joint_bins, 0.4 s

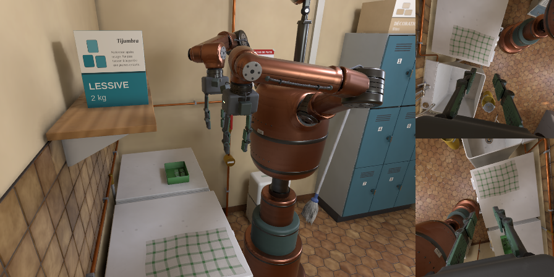R joints 142 12 -123 58 -14 76 137, 471 227 548, 0 11 -99, 100 1 0, 47. L joints 127 95 -115 84 -60 98 100, 467 454 548, 0 -11 -99, -100 -1 0, 47. Torso joints 573. Camera 734 1153 890, -22 -89 -39, -97 24 0

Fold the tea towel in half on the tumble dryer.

125 129 135 130 119 126 133 86 107 132 154 131 122 131 131 88 98
